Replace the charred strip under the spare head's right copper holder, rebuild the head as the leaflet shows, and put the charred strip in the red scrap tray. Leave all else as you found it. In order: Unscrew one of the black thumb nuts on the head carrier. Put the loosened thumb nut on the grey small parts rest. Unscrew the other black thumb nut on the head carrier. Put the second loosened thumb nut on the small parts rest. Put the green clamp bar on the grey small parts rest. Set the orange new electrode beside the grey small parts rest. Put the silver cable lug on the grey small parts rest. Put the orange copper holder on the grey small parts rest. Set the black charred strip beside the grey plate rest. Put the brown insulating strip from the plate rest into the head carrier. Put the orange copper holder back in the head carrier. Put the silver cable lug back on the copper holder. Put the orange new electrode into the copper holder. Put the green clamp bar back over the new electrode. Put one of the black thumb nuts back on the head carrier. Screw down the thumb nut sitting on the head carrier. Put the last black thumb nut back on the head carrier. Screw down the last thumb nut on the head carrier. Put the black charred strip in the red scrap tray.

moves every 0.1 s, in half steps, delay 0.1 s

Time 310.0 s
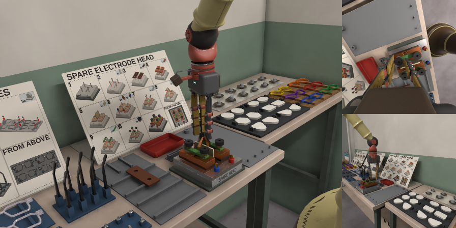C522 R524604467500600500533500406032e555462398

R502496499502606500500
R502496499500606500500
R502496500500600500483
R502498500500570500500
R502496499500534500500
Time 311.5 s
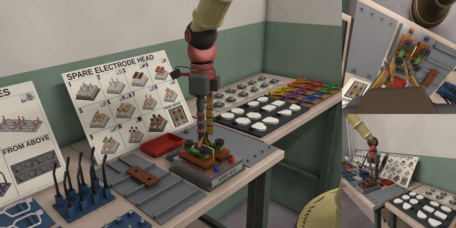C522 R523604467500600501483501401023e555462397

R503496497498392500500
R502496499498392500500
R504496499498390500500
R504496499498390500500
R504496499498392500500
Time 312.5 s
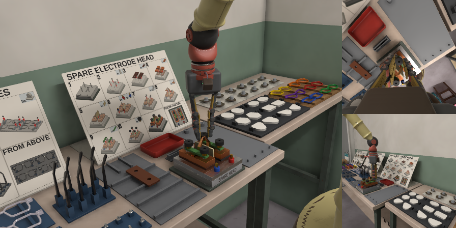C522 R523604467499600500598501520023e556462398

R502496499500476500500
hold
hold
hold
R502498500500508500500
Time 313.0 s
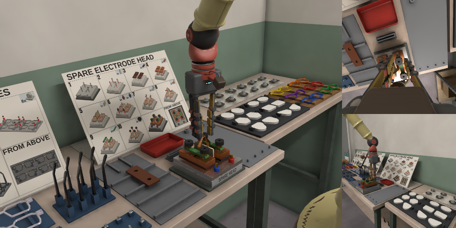C522 R524604467500600500588500548032e556462398

R502498499500546500500
R502496499500584500500
R502496499500602500500
R502496499500606500500
R503496497500608500500
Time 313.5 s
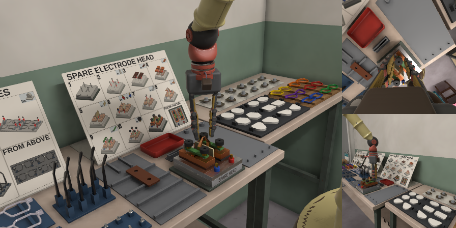C522 R524604467500600500600500497032e556462398

R503496497500608500500
R502496499500608500500
R502496499500606500500
R500496498502606500500
R500498498502608500500
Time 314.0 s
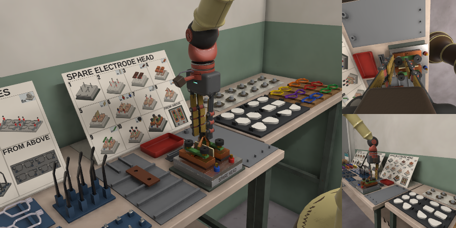C522 R524604467500600500551500414032e556462398

R500498498500608500500
R502496499500606500500
R502498499500606500500
R502496499500600500483
R502496499500570500500
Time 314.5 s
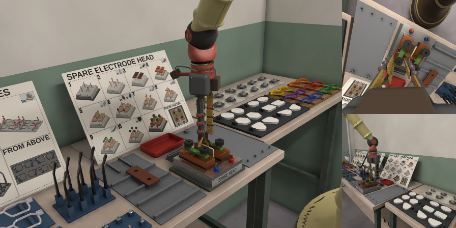C522 R523604467500600500455500411032e555462398

R502496499500534500500
R502498499500512500500
hold
R502496499
hold
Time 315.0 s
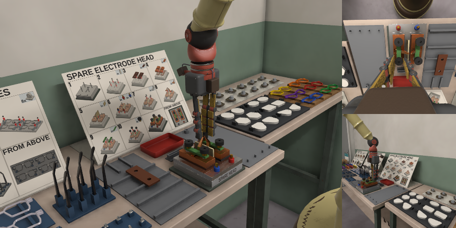C522 R523604467500600500428500431024e555463398

hold
hold
R502496499502454500500
R502496499502410500500
R502496499500392500490
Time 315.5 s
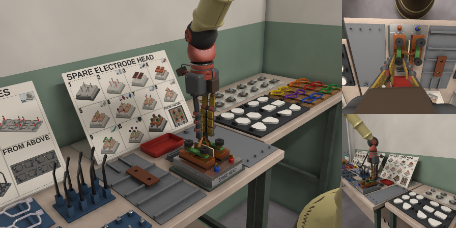C522 R523604467500600500438500422023e555463398

R504496499500390500500
R504496499500390500500
R504496499500392500500
R502496499500392500500
R502496499500390500500
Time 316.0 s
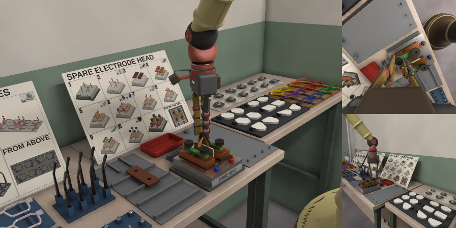C522 R523604467500600500534500406023e555462397

R502496499500390500500
R502496499500390500500
R502496499498390500500
R502496500498392500500
R502496499500392500500
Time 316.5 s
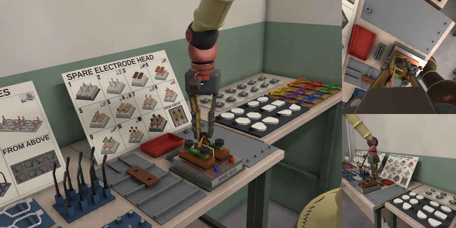C522 R524604467500600500598500480023e555462397

R502496499500398500515
R502496499500436500509
R502496499500476500500
hold
hold
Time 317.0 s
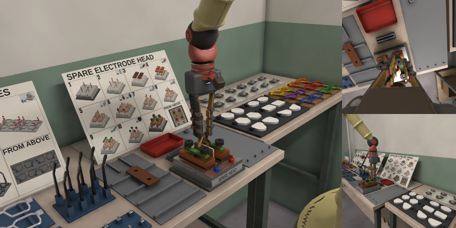C522 R524604467500600500588500547023e556462397

R502496499
R502496499500508500500
R502496499500546500500
R502496499500584500500
R502498499500602500500
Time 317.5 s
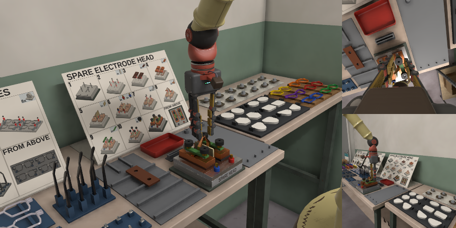C522 R524604467500600500594500534032e555462397

R503498497500606500500
R503496497500608500500
R502496499502608500500
R502496499502608500500
R503496497500606500500
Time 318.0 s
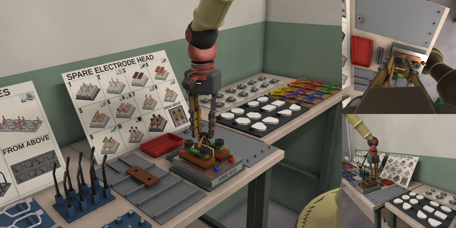C522 R524604467500600500581500441032e555462397

R500496498500606500500
R500498498500608500500
R500498498502608500500
R502496499502606500500
R503496497500606500500
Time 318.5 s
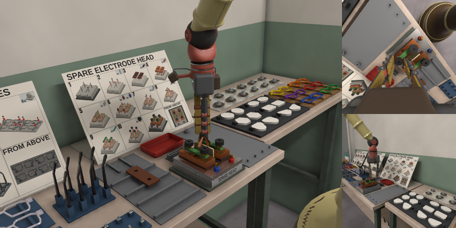C522 R523604467500600500493500400032e555462397

R502496499500600500483
R502498500500570500500
R502498499500534500500
R502496499500512500500
hold
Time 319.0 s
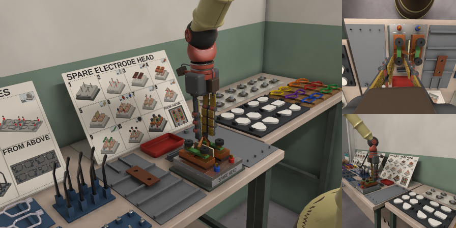C522 R523604467500600500429500430032e555463398

hold
hold
hold
hold
R502496499502454500500
